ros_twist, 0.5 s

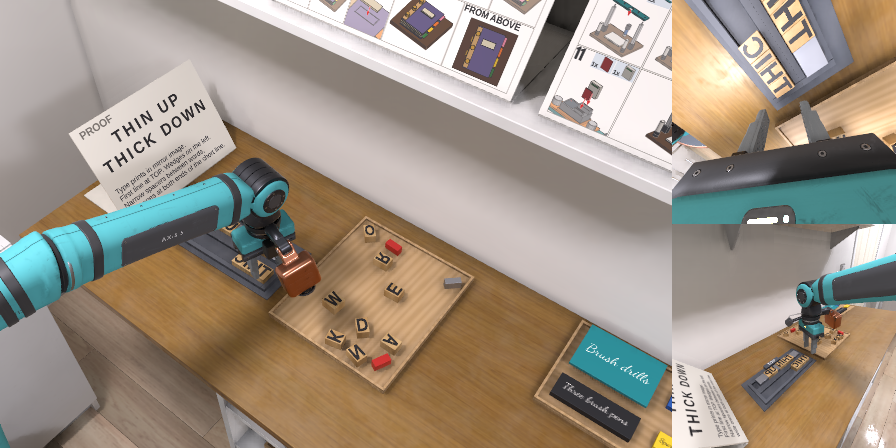R 656 -169 75, 0 1 -100, 89 -45 0, 44. Base. Camera 13 -717 1137, 57 34 -75, 52 -85 1

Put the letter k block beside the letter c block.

twist: {linear: {x: -0.020, y: -0.099, z: 0.003}, angular: {x: -0.01, y: 0.00, z: -0.69}}
gripper: {position: 0.044}
cmd_vel: {linear: {x: 0.000, y: 0.000}, angular: {z: 0.000}}
